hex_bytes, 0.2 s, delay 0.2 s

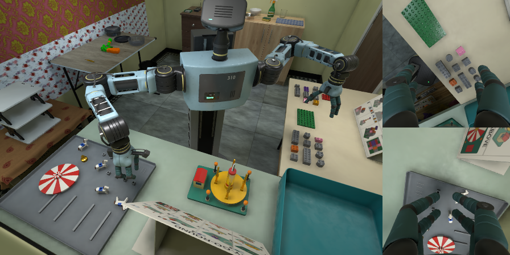R -226 644 436, 0 100 0, -7 0 -100, 22, tips 19 -19 131, 19 19 131, -19 19 131, -19 -19 131. L 640 597 784, -1 100 -1, 54 0 -84, 112, tips 19 66 131, 19 -66 131, -19 -66 131, -19 66 131. Base. Camera 1575, 0 69 73, 100 -1 0

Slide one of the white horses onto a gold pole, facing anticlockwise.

6AE8239098067FE7D4CE4800800800800800800800800800800800800800800800800800800000800800800800800800800800800800800800800800800
